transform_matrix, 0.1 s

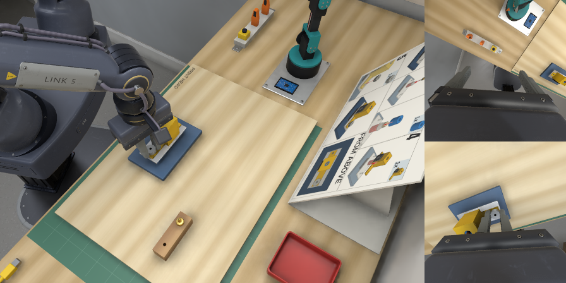R 386 -166 826, 0 0 -100, -61 -79 0, 20. L 512 252 1021, 0 0 -100, 0 -100 0, 110. Base. Camera 604 -531 1459, -12 53 -84, 98 19 -2
right matrix: 0.790 -0.613 0.001 0.386 -0.613 -0.790 -0.001 -0.166 0.001 0.000 -1.000 0.826; gripper: 0.020
left matrix: 1.000 0.000 -0.002 0.512 0.000 -1.000 -0.001 0.252 -0.002 0.001 -1.000 1.021; gripper: 0.110
base: 0.000 0.000 0.000

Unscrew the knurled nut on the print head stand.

right matrix: 0.987 -0.162 0.000 0.385 -0.162 -0.987 0.000 -0.166 0.000 0.000 -1.000 0.826; gripper: 0.000
left matrix: 1.000 0.000 -0.001 0.512 0.000 -1.000 0.000 0.252 -0.001 0.000 -1.000 1.021
